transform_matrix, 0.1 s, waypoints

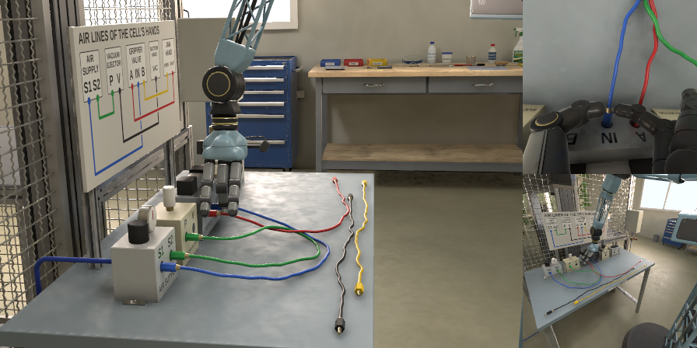R 760 -72 56, 3 14 -99, 22 97 14, 12, tips 0 -19 158, 30 119 162, 0 16 159, -30 118 163. Base. Camera 874 1393 493, -13 -96 -24, -99 14 -2
matrix: -0.975 0.219 0.030 0.760 0.221 0.965 0.138 -0.072 0.001 0.141 -0.990 0.056; gripper: 0.012; thumb: 0.000 -0.019 0.158; index: 0.030 0.119 0.162; middle: 0.000 0.016 0.159; ring: -0.030 0.118 0.163
base: 0.000 0.000 0.000

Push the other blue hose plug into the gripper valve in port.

matrix: -0.975 0.219 0.029 0.757 0.221 0.965 0.141 -0.071 0.003 0.144 -0.990 0.057; gripper: 0.020; thumb: 0.000 -0.023 0.158; index: 0.030 0.125 0.157; middle: 0.000 0.021 0.159; ring: -0.030 0.121 0.160
base: 0.001 0.000 0.000
